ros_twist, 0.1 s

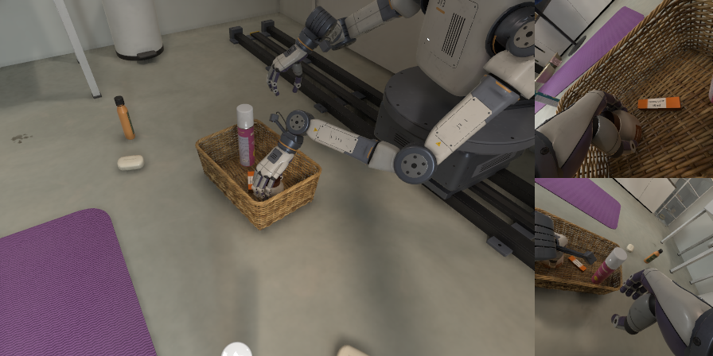R 501 -187 242, 0 0 -100, 100 1 0, 44, tips 15 17 124, 21 76 125, 4 76 125, -13 77 122, -28 79 109. L 605 37 47, 0 0 -100, -91 -42 0, 57, tips 15 -10 124, 21 -79 125, 4 -86 125, -13 -84 121, -28 -78 109. Base. Camera 772 833 817, -15 -73 -67, -98 21 0

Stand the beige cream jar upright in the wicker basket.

right_twist: {linear: {x: 0.000, y: 0.000, z: 0.000}, angular: {x: 0.00, y: 0.00, z: 0.00}}
right_gripper: {position: 0.044}
right_thumb: {thumb_x: 0.000, thumb_y: 0.000, thumb_z: 0.000}
right_index: {index_x: 0.000, index_y: 0.000, index_z: 0.000}
right_middle: {middle_x: 0.000, middle_y: 0.000, middle_z: 0.000}
right_ring: {ring_x: 0.000, ring_y: 0.000, ring_z: 0.000}
right_little: {little_x: 0.000, little_y: 0.000, little_z: 0.000}
left_twist: {linear: {x: -0.006, y: 0.003, z: -0.011}, angular: {x: 0.00, y: 0.00, z: 0.00}}
left_gripper: {position: 0.043}
left_thumb: {thumb_x: 0.000, thumb_y: 0.000, thumb_z: 0.000}
left_index: {index_x: 0.000, index_y: 0.000, index_z: 0.000}
left_middle: {middle_x: 0.000, middle_y: 0.000, middle_z: 0.000}
left_ring: {ring_x: 0.000, ring_y: 0.000, ring_z: 0.000}
left_little: {little_x: 0.000, little_y: 0.000, little_z: 0.000}
cmd_vel: {linear: {x: 0.000, y: 0.000}, angular: {z: 0.00}}
